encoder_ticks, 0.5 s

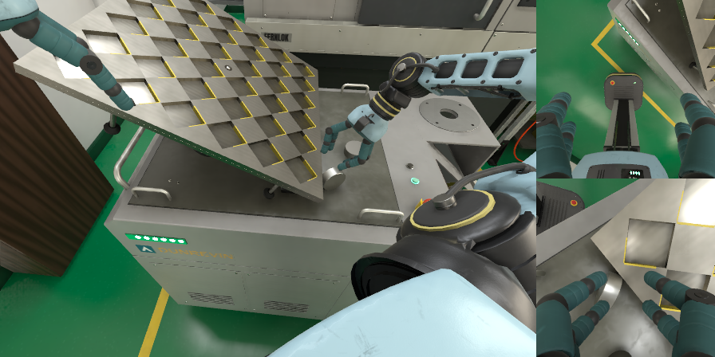R joints 38 114 -63 104 -41 58 146, 354 -462 999, 24 46 -86, 95 8 31, 39, tips 19 -27 131, 19 27 131, -19 27 131, -19 -27 131. L joints 125 7 -84 71 -59 109 -19, 411 -20 1289, 0 0 -100, 0 -100 0, 112, tips 19 66 131, 19 -66 131, -19 -66 131, -19 66 131. Torso joints 747. Camera 113 -51 1443, 50 -41 -77, -63 -77 0
2479,3342,1336,3236,1578,2707,3712,39,19,-27,131,19,27,131,-19,27,131,-19,-27,131,3468,2127,1093,2852,1375,3293,1833,112,19,66,131,19,-66,131,-19,-66,131,-19,66,131,747

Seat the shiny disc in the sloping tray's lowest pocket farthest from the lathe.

2439,3301,1319,3086,1676,2811,3818,39,19,-28,131,19,28,131,-19,27,131,-19,-27,131,3468,2127,1092,2852,1375,3293,1833,112,19,66,131,19,-66,131,-19,-66,131,-19,66,131,747
